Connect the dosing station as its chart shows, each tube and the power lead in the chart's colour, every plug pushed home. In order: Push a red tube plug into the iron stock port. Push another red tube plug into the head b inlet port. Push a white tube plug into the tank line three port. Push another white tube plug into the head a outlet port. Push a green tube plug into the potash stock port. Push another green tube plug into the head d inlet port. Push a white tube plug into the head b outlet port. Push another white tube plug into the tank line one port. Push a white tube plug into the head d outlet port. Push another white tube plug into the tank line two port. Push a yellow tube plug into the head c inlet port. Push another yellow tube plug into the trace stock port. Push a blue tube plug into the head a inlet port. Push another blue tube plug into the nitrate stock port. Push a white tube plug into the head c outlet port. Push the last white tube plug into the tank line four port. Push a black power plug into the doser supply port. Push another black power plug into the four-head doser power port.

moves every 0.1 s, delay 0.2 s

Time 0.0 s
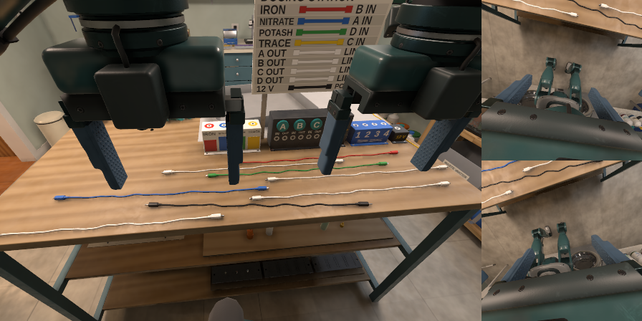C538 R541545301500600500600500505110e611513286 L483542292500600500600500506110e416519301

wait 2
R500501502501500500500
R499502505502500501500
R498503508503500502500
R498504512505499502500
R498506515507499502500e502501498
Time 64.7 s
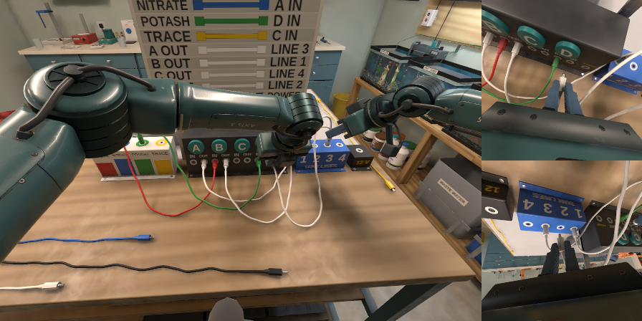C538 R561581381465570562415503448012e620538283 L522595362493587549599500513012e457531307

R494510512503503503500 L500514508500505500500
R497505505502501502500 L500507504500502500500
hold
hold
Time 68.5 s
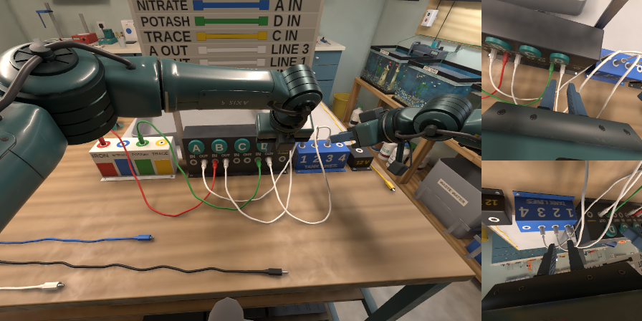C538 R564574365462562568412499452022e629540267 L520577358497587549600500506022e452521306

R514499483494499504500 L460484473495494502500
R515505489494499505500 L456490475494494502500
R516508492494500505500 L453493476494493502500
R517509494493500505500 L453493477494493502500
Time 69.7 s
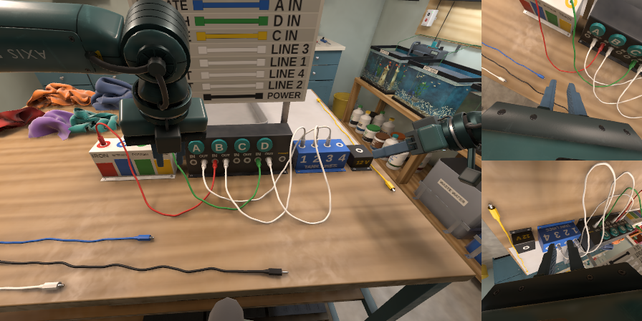C538 R585580354449573546416470455022e633542256 L462564325476593528593513535022e403510289

R517505508487497498500e492492526 L450497479499487507500e473498474
R517504511486496497500 L450498481500487508500e477493471
R516503512485496496500 L451499482501487509500e481490470
R515506512483497494500 L453499483503487508500e481493469
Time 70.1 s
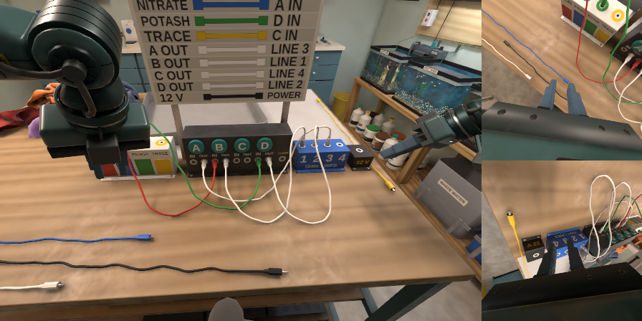C538 R592582358449581528418463457022e629539267 L441562316463590522583522551022e391508277

R514506511484498492500 L457500487503488506500e481501473
R513508509485500491500 L461501491504489505500
R512510507485501491500 L466501494504490503500
R511511504486502490500 L471500497504492501500
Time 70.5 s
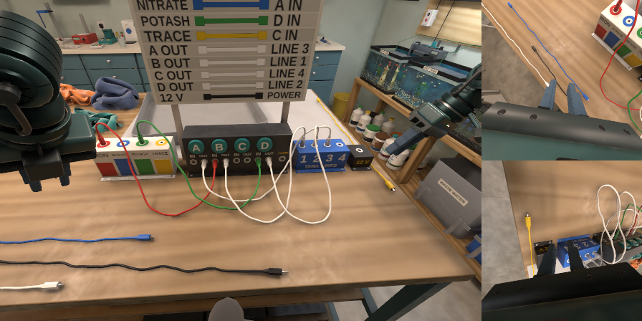C538 R599585363458591502414462466022e619536284 L420562309450584519569526568022e382508265

R510511502487503488500 L474500501505493500500
R509512501487504487500 L477500504506494499500
R508513500488505487500 L479500506506495498500
R507514499489505487500 L482501508505496498500
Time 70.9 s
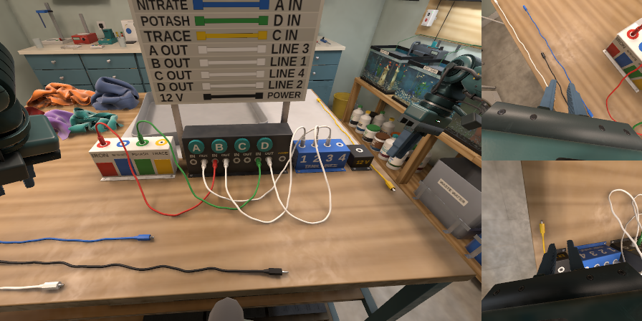C538 R603589364472595487408470475022e608536296 L409562310449583520562520576022e375515257

R506513499489505487500 L485501508505496497500
R506512499489505487500 L486501509506496497500
R506512498489505487500 L485501509506497497500
R505510498491504489500 L487501507505497497500
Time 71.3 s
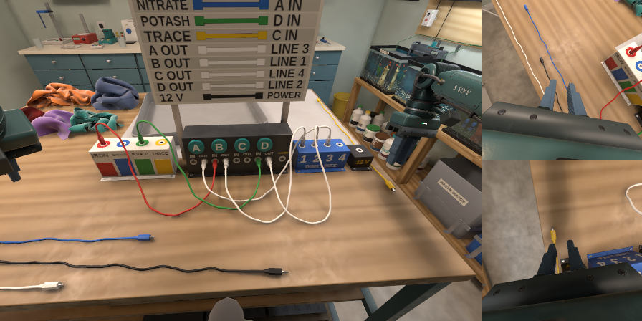C538 R606596363491595469401487488022e597539305 L401562314451584524557510581022e372520252

R502507497494503492500 L490501506504497497500
R501504497497502496500e484509507 L493500505503498498500
R501502499498501498500e488506505 L496500502502499499500
R499501500e495502501 L497500501
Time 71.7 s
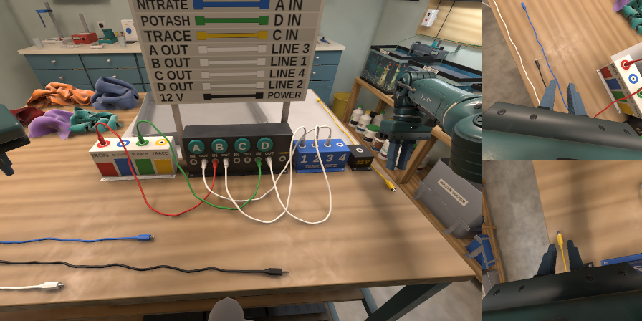C538 R608599362499593462400496493022e585545311 L397563316454584527555503584022e370524249

Re499501500 L499500501501500500500
hold
R501500500
hold
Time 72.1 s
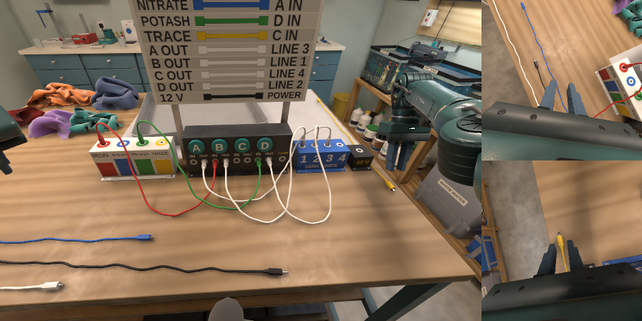C538 R607599362500592461400497494022e584545311 L397563317454584528554502584022e369525249

hold
R501509499
R502517497499501499500
R502519497499501498500
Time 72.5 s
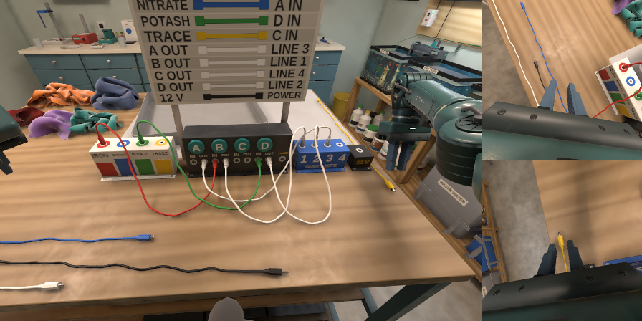C538 R608601361500592461400497494022e583546311 L397563317454584528554502584022e369525249

R500517497e506507499
R500510498e506504499
R500503499500500500500e504501499
Re502501500
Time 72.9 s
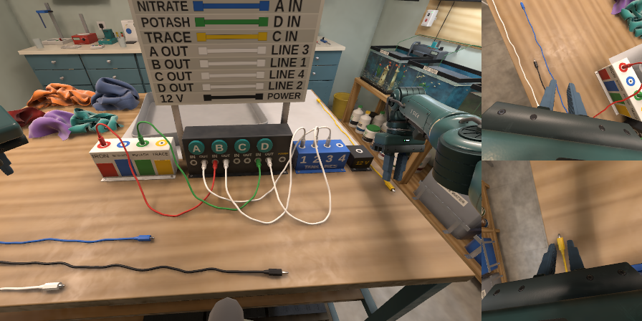C538 R608608360501592460400499494022e585550310 L397564317454584528554502584022e369525249

hold
hold
hold
hold
R498500500 B500499500
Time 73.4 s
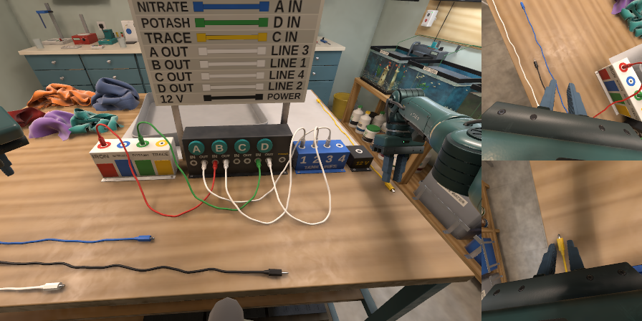C538 R608608360501592460400499494022e585550310 L397564317454584528554502584022e369525249

R496500499 B501496500
R494500498 B502493500
R492501497 B503491500
R489500497 B503489500
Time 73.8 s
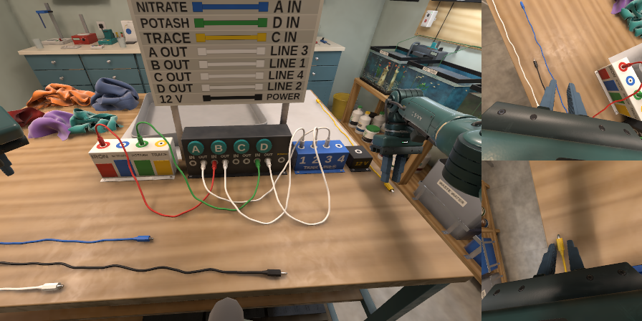C538 R606608360501592460400499494022e590549308 L397564317454584528554502584022e369525249

R487499496 B503488500
R487500495 B503487500
R487500495 B504486500
R487500496 B504486500
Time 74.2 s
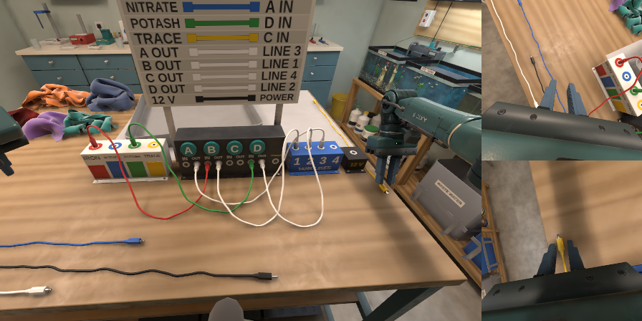C538 R600608358501592460400499494022e596549305 L397564317454584528554502584022e369525248

R488500497 B503487500
R489500496 B503489500
R490500496 B503491500
R492500498 B502493500
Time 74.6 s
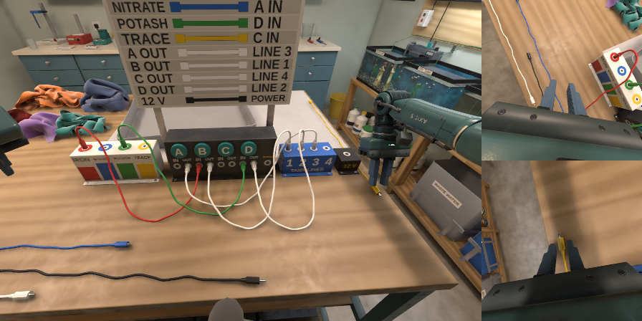C538 R595608356501592460400499494022e599548303 L397564317454584528554502584022e369525249

R495500499 B501495500
hold
hold
hold
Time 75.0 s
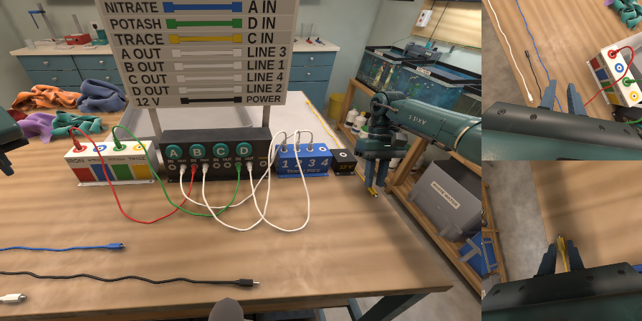C538 R593608356501592460400499494022e600548303 L397564317454584528554502584022e369525249

R500505500
R501511499499500499500
R502513499499501499500
R501510500500501499500
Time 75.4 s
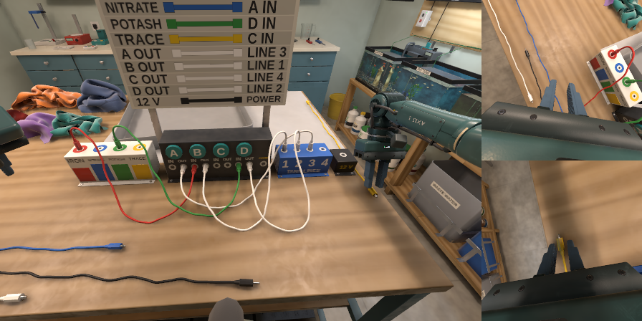C538 R593611355502591459400500495022e599549303 L397564317454584528554502584022e369525249

R501506500
hold
R500500500
R500499500500500500478
